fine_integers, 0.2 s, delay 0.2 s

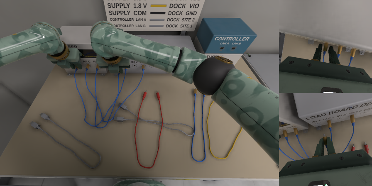R 554 89 91, 40 -1 -92, 1 -100 1, 11. L 609 296 64, 40 1 -92, -1 -100 -2, 22. Base. Head 0 54. Camera 152 0 472, 59 0 -80, 0 -100 0
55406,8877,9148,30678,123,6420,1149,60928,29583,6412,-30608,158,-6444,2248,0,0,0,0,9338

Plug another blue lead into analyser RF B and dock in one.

57372,9897,7425,30762,75,6393,48,59630,29775,8474,-30608,157,-6439,2248,2,4,-2,0,9317
